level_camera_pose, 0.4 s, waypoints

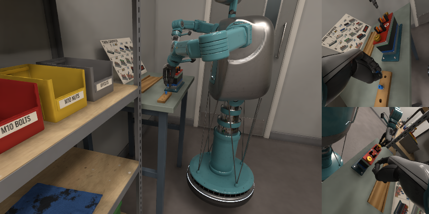R 107 198 1414, 3 99 11, -29 12 -95, 0, tips 32 78 95, 29 110 121, 6 40 64. L 51 293 1067, -1 100 1, 47 1 -89, 4, tips 16 -36 124, 23 -54 125, 7 -55 126. Base. Camera 1210, 1 37 93, 100 -3 0
R527549604503599511471512405000t500500500i500500500m500500500 L513573517499600501547501411004t500500500i500500500m500500500 B500500500

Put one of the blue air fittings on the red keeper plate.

R527549603m500499501 L514549523499600501556502417000t499493498i499503499m500505498
